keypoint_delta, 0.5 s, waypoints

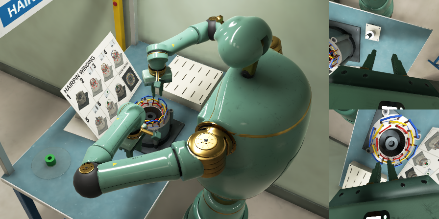R -11 1124 1099, 0 100 0, -97 0 -24, 18. L -89 1132 802, 1 100 0, -49 0 -87, 44. Base. Camera 1334, 1 74 67, 100 -2 0

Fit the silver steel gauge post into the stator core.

R559492566501500486500500514 L540539545499501501499500501 B500500500
